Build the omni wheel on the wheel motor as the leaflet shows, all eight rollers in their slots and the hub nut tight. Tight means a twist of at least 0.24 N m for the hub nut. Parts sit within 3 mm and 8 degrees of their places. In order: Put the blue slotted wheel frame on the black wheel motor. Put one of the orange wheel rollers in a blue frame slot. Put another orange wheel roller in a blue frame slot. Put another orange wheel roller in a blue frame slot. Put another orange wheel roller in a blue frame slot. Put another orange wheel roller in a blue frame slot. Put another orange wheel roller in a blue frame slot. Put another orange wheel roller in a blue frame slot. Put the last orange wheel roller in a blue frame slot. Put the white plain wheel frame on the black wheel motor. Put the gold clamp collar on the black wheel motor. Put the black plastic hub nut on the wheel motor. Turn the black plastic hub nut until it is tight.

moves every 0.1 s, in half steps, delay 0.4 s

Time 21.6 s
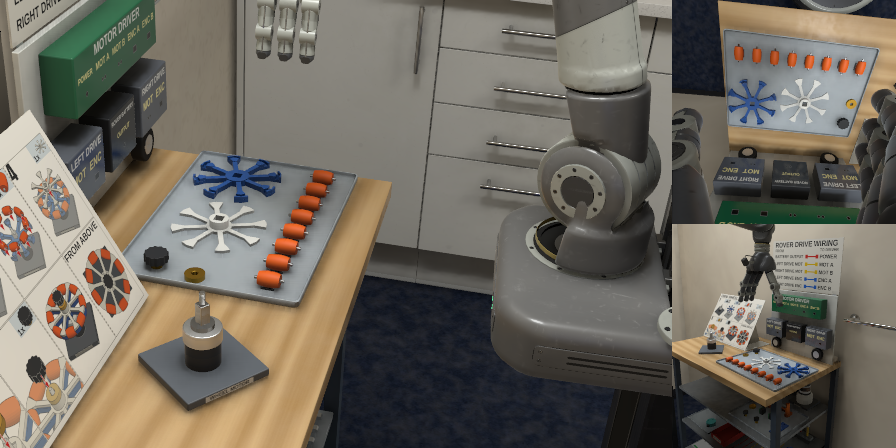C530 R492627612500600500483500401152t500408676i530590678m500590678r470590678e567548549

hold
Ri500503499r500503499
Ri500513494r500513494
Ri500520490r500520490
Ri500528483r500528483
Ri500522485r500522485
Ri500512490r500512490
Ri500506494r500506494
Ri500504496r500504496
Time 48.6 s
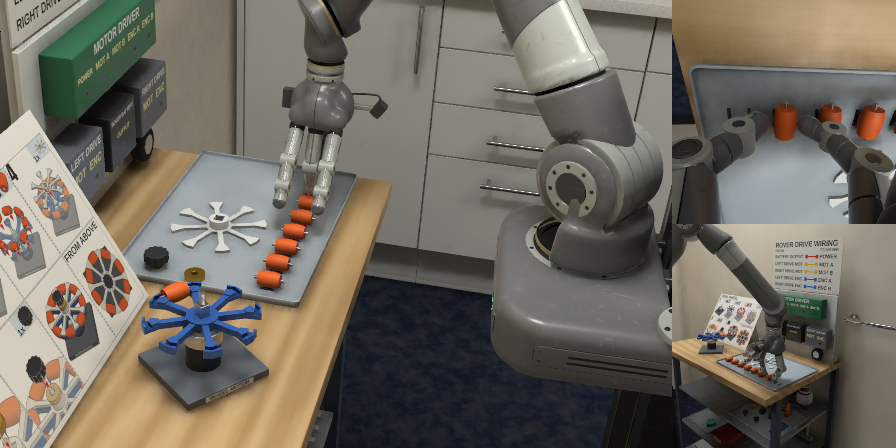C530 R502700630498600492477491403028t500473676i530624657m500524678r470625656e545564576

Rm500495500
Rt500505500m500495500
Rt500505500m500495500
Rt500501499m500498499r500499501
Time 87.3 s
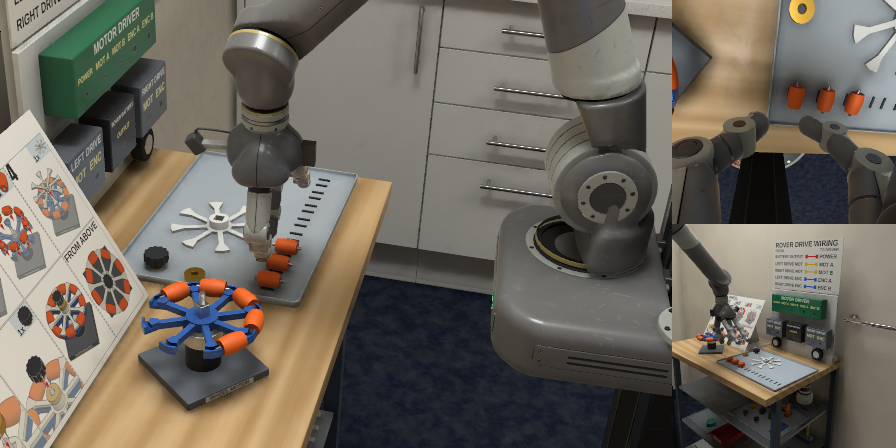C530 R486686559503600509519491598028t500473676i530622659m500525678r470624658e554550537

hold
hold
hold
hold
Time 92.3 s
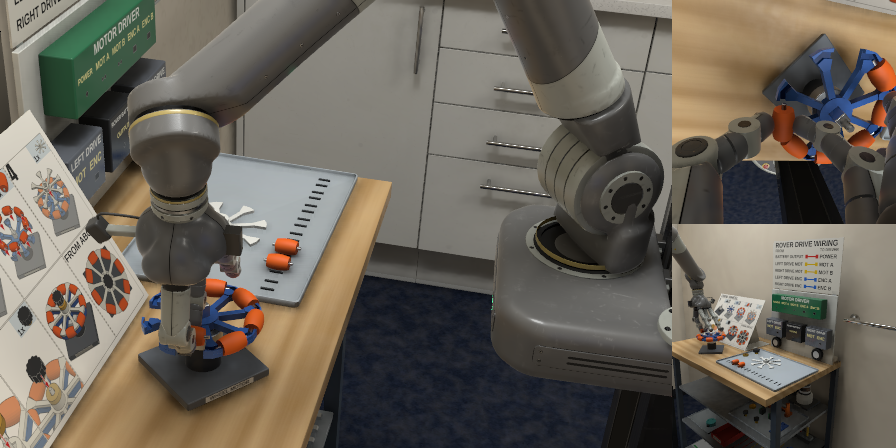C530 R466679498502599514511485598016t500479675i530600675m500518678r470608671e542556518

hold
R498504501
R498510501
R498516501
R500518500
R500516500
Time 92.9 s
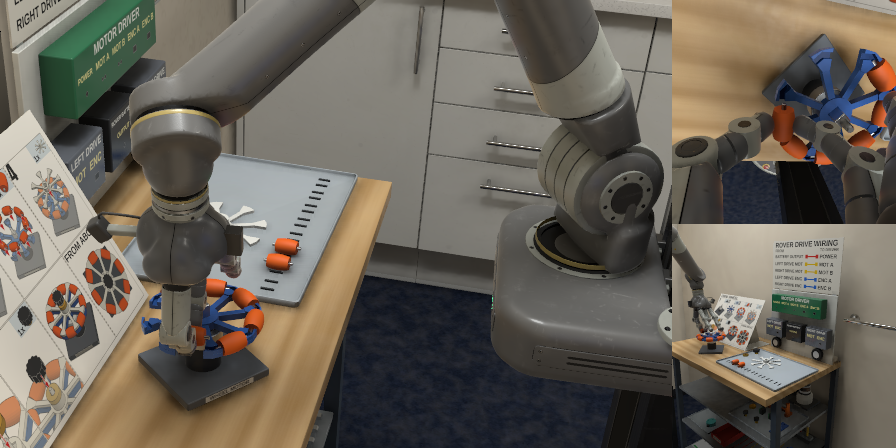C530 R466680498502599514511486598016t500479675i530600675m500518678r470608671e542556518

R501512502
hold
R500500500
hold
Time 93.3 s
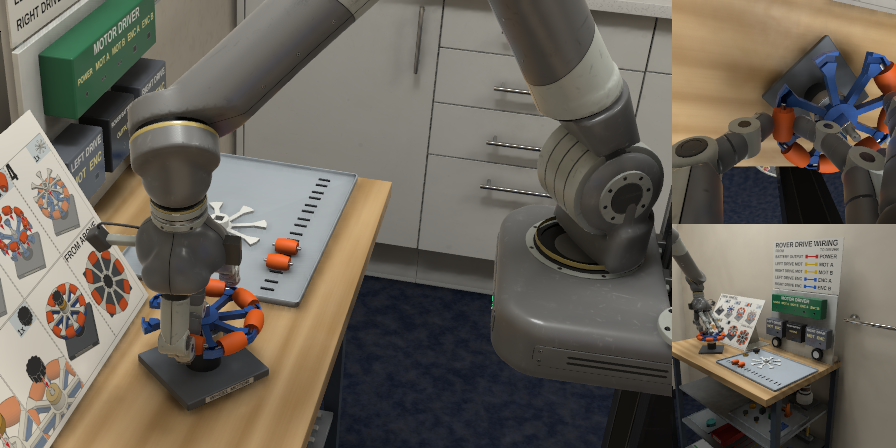C530 R466683499502599514511486598016t500479675i530600675m500518678r470608671e540558518

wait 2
Rt500506498m500492497
Rt500501500m500499500
Rt500498500m500501500
Rt500497500m500502500
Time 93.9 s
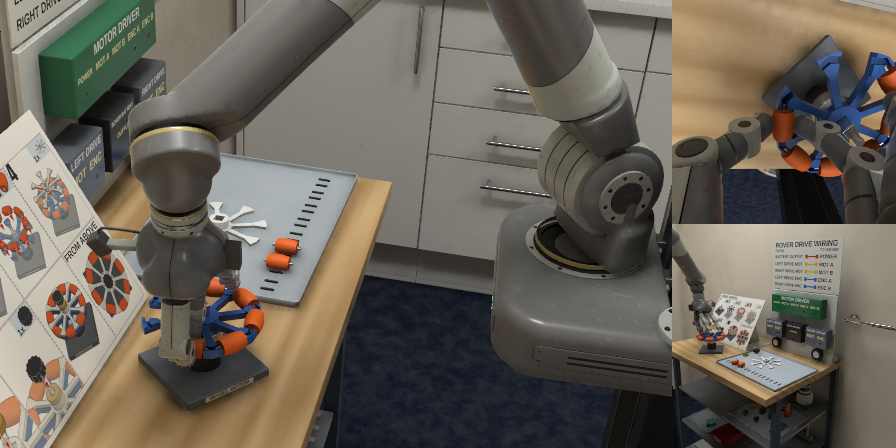C530 R466684499502599514511486598016t500478675i530600675m500518678r470608671e539558518

Rt500496500m500503500
hold
Ri500503498m500503500r500502499
Ri500513492r500508494
Ri500519487m500502500r500507495
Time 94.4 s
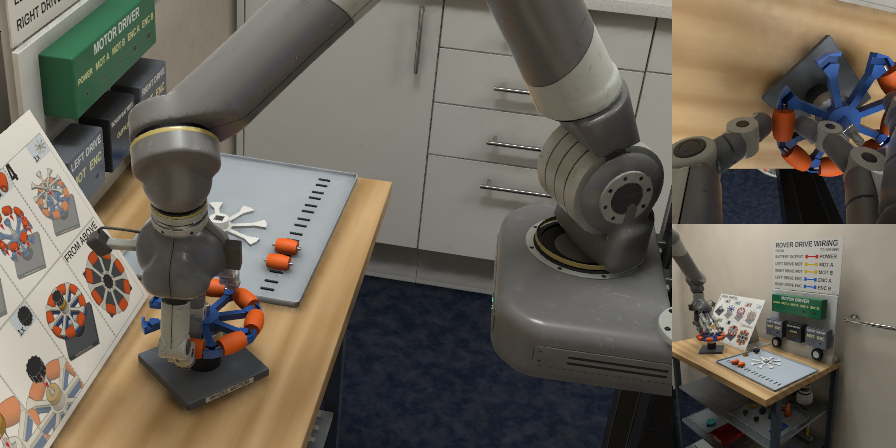C530 R466684499502599514511486598021t500476675i530600675m500521678r470608671e540558518

Rt500499500i500518487r500513490
R500496500i500513490
R500490500i500508494r500505495
R500474500r500505495
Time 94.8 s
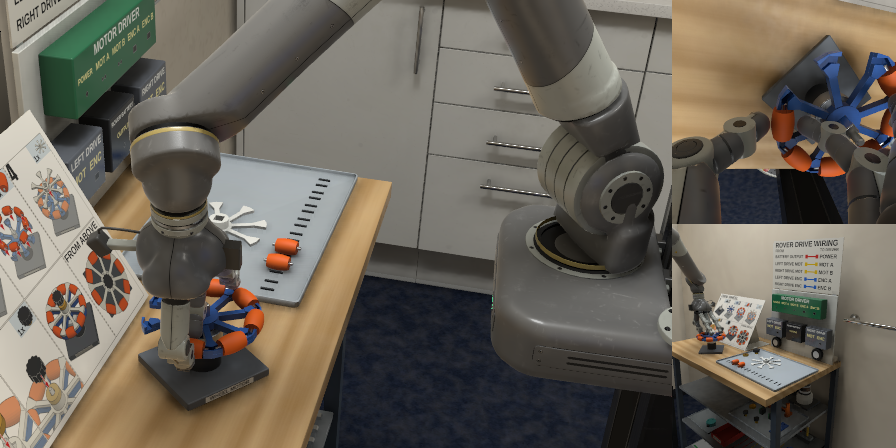C530 R466684499502599514511486598026t500474676i530607671m500524678r470610669e539558518

R500456500i500502498r500505496
R503444510
R509440527499500498500i500502498
R518450554499502498500i500504497
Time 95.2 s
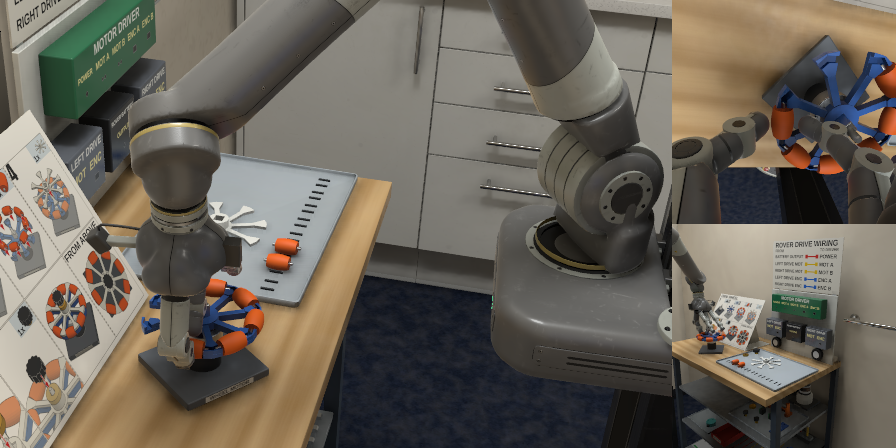C530 R466682499502599514511486598028t500473676i530624658m500524678r470619662e540557518

R526472583497504499500
R532490605497506499500i500502498
R535498616497506499500
R535506616498506501500
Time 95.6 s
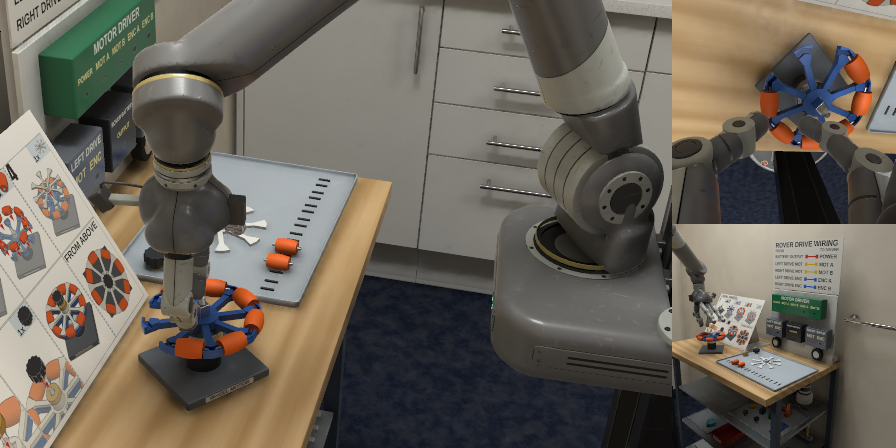C530 R467670503502599514511486598028t500473676i530622660m500524678r470625657e546554521

R537518616500506500500
R536532614499506498500
R534542610499506498500
R534548608500506500500
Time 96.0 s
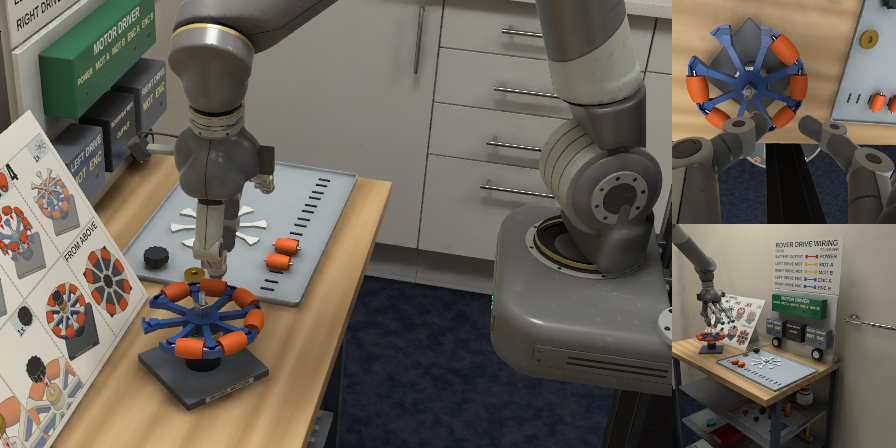C530 R475668530502599511516489598028t500473676i530625657m500524678r470625657e558548530

R534552608498506501500
R529552595
R523554573500502500500
R516548546501502502500
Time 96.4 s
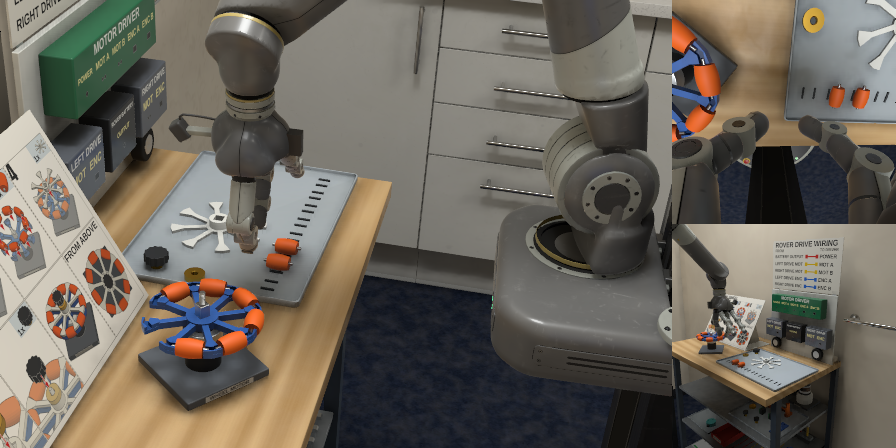C530 R482676552503599510519490598028t500473676i530625657m500524678r470625657e559548534

R508536521
R501520506
R500508500
hold
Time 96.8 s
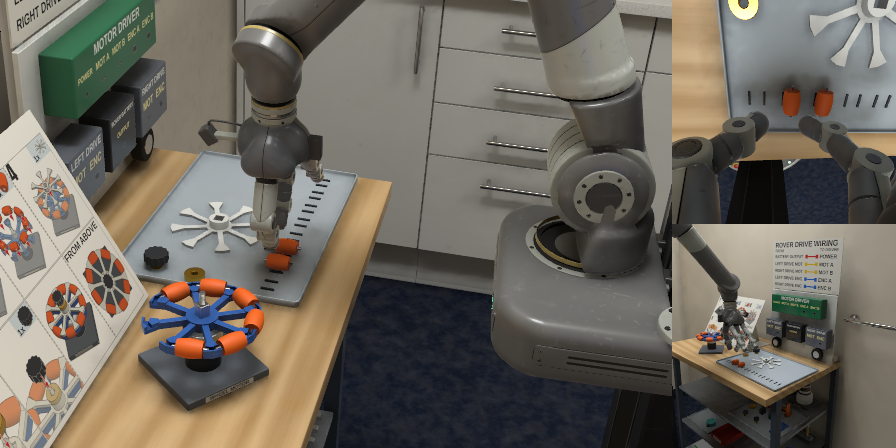C530 R488689571503600508522492597028t500473676i530625657m500524678r470625657e552551540

hold
hold
hold
R501506502500502500500
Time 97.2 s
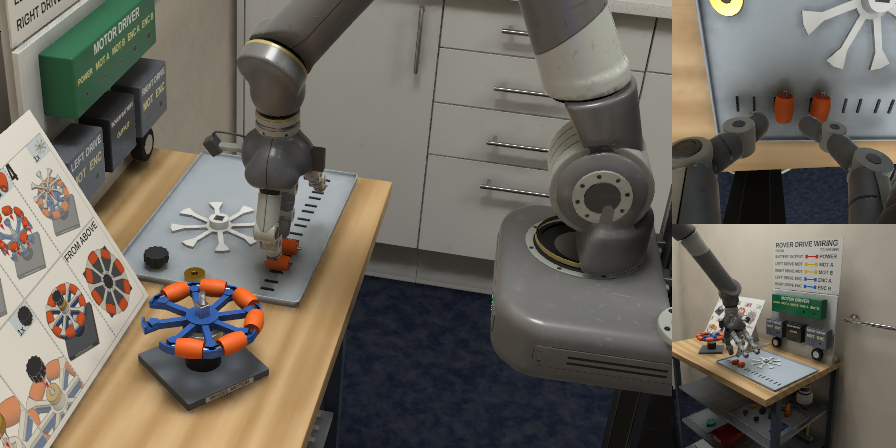C530 R489692572502600508522491597028t500473676i530625657m500524678r470625657e550551541

R499512503
R499520503
R502524504
R501526502
R500524500
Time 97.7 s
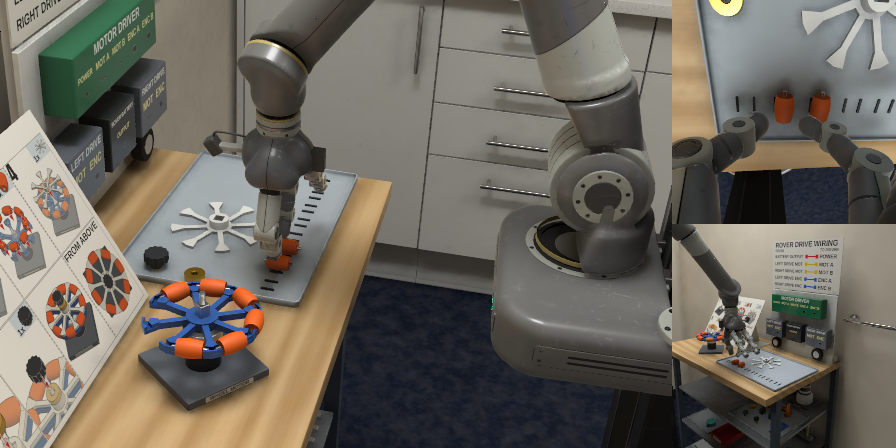C530 R489692572502600509523491597028t500473676i530625657m500524678r470625657e550552541

R500518500
R500512500
hold
R500502500
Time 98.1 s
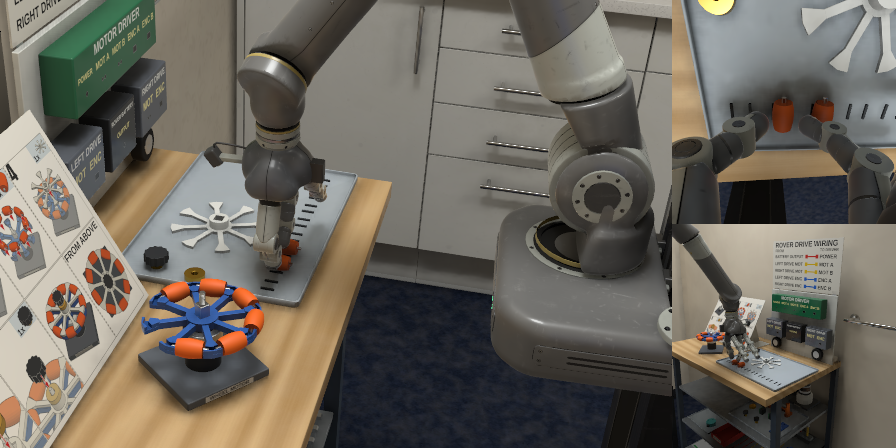C530 R489697573502600508523491597028t500473676i530625657m500524678r470625657e546553542

hold
Rm500501500
Rt500504500m500496500
hold
